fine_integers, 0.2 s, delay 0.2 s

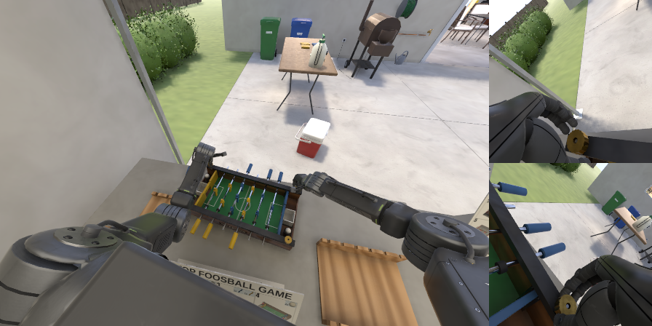R 604 -44 100, -1 0 -100, 93 38 0, 18, tips 12 23 104, 20 52 105, 5 54 105, -8 36 47, -18 36 43. L 588 404 103, 0 -2 -100, -73 -69 2, 39, tips 13 -14 104, 20 -65 105, 5 -65 105, -8 -34 53, -18 -33 48. Base. Camera 128 30 748, 62 24 -75, 36 -93 0
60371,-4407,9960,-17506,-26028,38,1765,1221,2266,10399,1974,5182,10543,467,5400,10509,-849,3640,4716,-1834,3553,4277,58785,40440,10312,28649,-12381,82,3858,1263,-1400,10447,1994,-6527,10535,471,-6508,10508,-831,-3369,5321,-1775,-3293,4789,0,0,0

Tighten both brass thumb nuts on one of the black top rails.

60372,-4514,9939,-17522,-26016,43,290,1381,3661,9998,1814,4185,10181,537,4645,10200,-868,3574,4678,-1786,3512,4281,58883,40377,10173,31388,2083,-19,3880,1260,-1376,10447,2007,-6526,10534,571,-6508,10508,-831,-3369,5521,-1781,-3279,4966,1,-7,-4
